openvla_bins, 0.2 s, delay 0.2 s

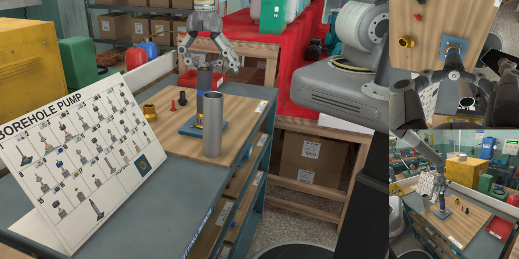R 33 -209 1033, 3 89 46, 97 9 -22, 34, tips 0 -31 158, 30 105 171, 0 27 160, -30 105 171. Base. Camera 546, 0 -88 -47

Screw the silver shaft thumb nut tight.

128 128 129 128 53 88 63 128 128 128 128 129 127 128 128 128 128 129 127 128 128 128
